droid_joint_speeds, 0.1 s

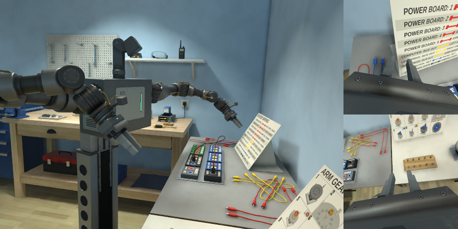R joints 138 80 -121 137 -58 -7 -57, 472 -365 279, 64 30 -71, 42 -91 0, 32. L joints 65 97 -78 80 -30 13 -99, 476 767 168, 74 5 -67, 1 -100 -6, 32. Torso joints 730. Base. Camera 947 -925 513, -52 84 -16, 85 53 3

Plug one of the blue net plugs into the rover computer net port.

[0.00, 0.00, 0.00, -0.01, 0.01, 0.00, -0.01, 0.70, -0.31, -0.45, -0.38, -0.97, 0.89, 0.36, 0.51, 0.71, 0.000, 0.000, 0.000, 0.00]
